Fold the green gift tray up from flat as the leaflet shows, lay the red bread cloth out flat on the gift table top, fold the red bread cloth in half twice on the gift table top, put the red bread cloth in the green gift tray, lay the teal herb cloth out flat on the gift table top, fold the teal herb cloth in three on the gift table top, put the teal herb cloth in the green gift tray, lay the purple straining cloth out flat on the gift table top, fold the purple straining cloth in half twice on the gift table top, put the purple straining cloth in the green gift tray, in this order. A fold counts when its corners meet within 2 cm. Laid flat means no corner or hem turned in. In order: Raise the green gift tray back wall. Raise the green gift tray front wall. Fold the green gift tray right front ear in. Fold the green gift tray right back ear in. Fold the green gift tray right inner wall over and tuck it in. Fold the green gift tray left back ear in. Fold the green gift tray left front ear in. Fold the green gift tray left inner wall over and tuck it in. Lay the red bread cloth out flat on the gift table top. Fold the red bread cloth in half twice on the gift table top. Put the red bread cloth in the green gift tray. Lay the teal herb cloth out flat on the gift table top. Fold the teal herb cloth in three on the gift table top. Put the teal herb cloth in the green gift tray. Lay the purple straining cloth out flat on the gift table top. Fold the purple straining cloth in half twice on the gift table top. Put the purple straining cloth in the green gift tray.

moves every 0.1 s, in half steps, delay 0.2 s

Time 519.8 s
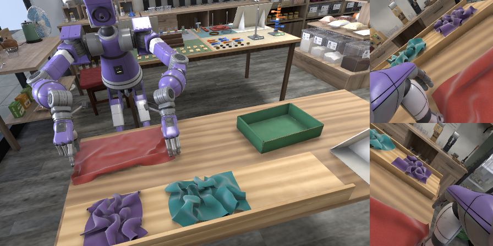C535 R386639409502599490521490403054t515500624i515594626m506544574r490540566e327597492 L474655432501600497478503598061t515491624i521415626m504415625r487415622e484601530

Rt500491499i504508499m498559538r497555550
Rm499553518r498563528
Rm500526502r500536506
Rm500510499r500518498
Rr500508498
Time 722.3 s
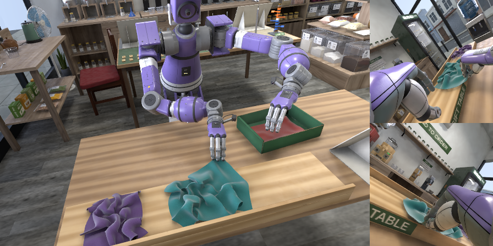C535 R523646404495576435495435425000t515542625i523551626m504550626r487547622e454628481 L570622415474591466554542572036t515478624i521428625m504428625r487427622e607585520

R493494516
hold
hold
hold
R500498500
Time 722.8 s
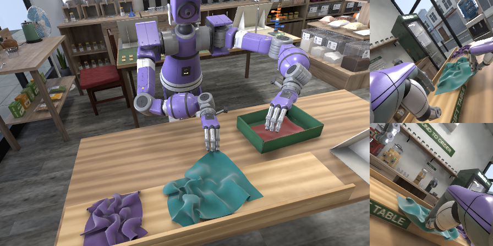C535 R519642413501576436501436424000t514542625i521551626m504550626r487547622e445629483 L570622415474591466554542572036t515478624i521428625m504428625r487427622e607585520

R498498504501498502500
R490496519503494501500
R480496534503490501500e458500503
R474494540502488499500
R475496542503488501500
R477496541504488500500
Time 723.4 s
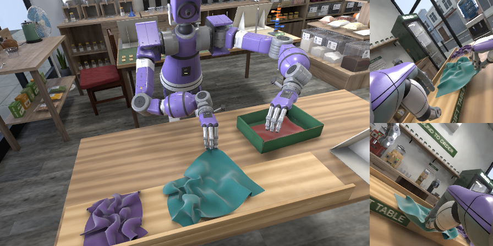C535 R518642415502577437503437423000t514542625i521551626m504550626r487547622e441630483 L570623415474591466554542572036t515478624i521428625m504428625r487427622e608586520

R476496539504488500500
R477496536503488501500
R479500535503488501500e458492508
R482500533503488501500
R481500531503488501500
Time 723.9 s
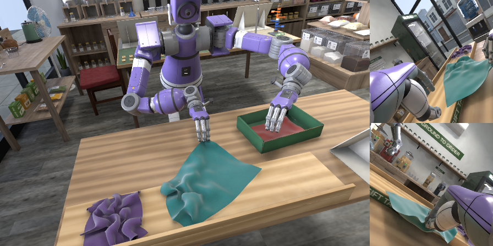C535 R511640427510579439513439422000t514542625i521551626m504550626r487547622e428630486 L570622415474591466554542572036t515478624i521428625m504428625r487427622e608586520

R479500532504488500500
R482500529504488500500
R489500518
R497500506501498502500
hold
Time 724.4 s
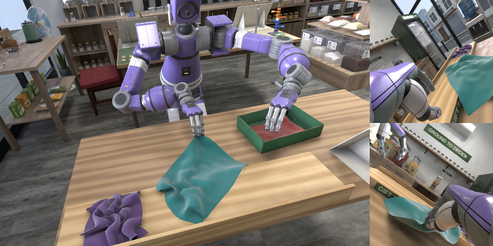C535 R506640436517581443522441422000t513542625i521551626m504550626r487547622e418628489 L570622415474591466554542572036t515478624i521428625m504428625r487427622e608586520

hold
hold
hold
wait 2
L485514502506498494500
L467530503513494490500
